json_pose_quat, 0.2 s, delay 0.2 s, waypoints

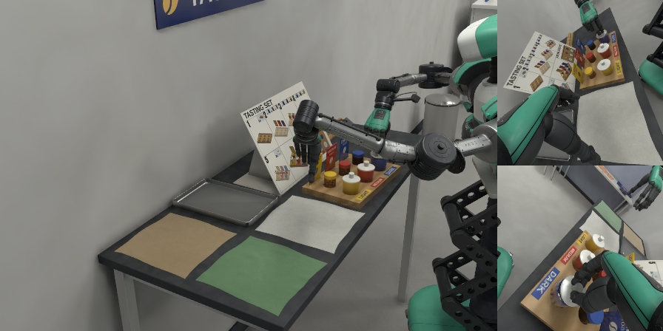R 386 -104 918, 0 0 -100, 31 95 0, 9, tips 15 33 124, 23 55 126, 6 58 125, -10 43 55, -22 42 51. L 595 307 1022, 0 0 -100, 0 100 0, 96, tips 15 12 123, 21 -106 124, 4 -106 125, -13 -107 122, -28 -104 102. Base. Camera 523 1688 1676, 16 -89 -42, -99 -17 -3
{"right": {"position": [0.386, -0.104, 0.918], "rotation": [0.001, 0.157, 0.988, 0.001], "gripper": 0.009, "thumb": [0.015, 0.033, 0.124], "index": [0.023, 0.055, 0.126], "middle": [0.006, 0.058, 0.125], "ring": [-0.010, 0.043, 0.055], "little": [-0.022, 0.042, 0.051]}, "left": {"position": [0.595, 0.307, 1.022], "rotation": [0.001, -0.001, 1.000, -0.002], "gripper": 0.096, "thumb": [0.015, 0.012, 0.123], "index": [0.021, -0.106, 0.124], "middle": [0.004, -0.106, 0.125], "ring": [-0.013, -0.107, 0.122], "little": [-0.028, -0.104, 0.102]}, "base": [0.000, 0.000, 0.000]}

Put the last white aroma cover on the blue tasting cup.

{"right": {"position": [0.386, -0.103, 0.911], "gripper": 0.000, "thumb": [0.018, 0.045, 0.121], "index": [0.021, 0.046, 0.123], "middle": [0.006, 0.054, 0.123], "ring": [-0.011, 0.044, 0.055], "little": [-0.021, 0.042, 0.051]}, "left": {"position": [0.595, 0.306, 1.022], "rotation": [0.001, -0.007, 1.000, -0.002]}}
